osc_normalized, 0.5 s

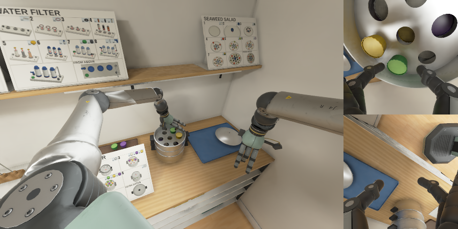R 618 -32 281, 0 0 -100, -100 -5 0, 62, tips 0 -41 145, 23 100 132, 0 39 146, -23 100 132. L 623 419 199, 27 -11 -96, -36 91 -21, 58, tips 0 39 145, 23 -102 129, 0 -37 146, -23 -102 129. Base. Head 36 35. Camera 128 54 768, 66 47 -58, 58 -81 0

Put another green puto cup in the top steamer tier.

[0.000, 0.000, 0.000, 0.000, 0.000, 0.000, 0.02, 0.000, 0.000, 0.000, 0.000, 0.000, 0.000, 0.000, 0.000, 0.000, 0.000, 0.000, 0.000, -0.350, 0.096, 0.100, 0.002, 0.016, 0.358, 0.08, 0.000, 0.000, 0.000, 0.000, 0.000, 0.000, 0.000, 0.000, 0.000, 0.000, 0.000, 0.000, 0.000, 0.000, 0.000, 0.000, 0.000]
